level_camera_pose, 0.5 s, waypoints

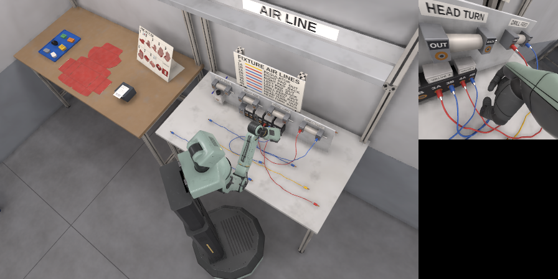R 130 1806 1036, -10 97 23, 99 11 -3, 9, tips 23 36 129, 24 76 131, 8 52 90, -13 49 80. Base. Camera 1925, -13 86 50, 99 15 0
R532951509490597523599511497009t500500500i500500500m500500500r500500500 B500500500

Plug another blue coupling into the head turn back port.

R520948500504600497590497543009
